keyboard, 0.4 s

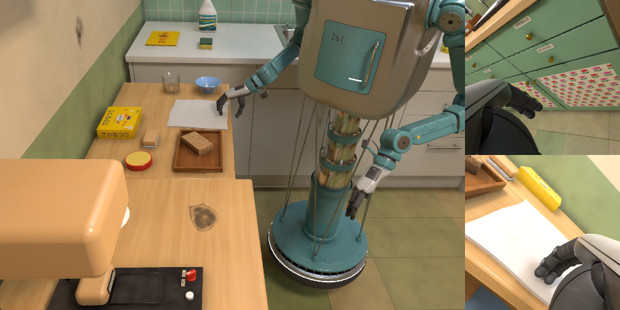R 11 709 1309, -19 98 1, -98 -19 3, 53, tips 15 15 124, 24 81 126, 6 83 126. L 416 746 813, 0 100 0, 68 0 73, 96, tips 15 12 123, 21 -106 124, 4 -106 125. Camera 1519, 2 58 82, 100 -3 0

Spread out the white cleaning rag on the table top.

R> d11 f9 w1 i1 j16 x15 index 0 -2 0 middle 1 -4 -1
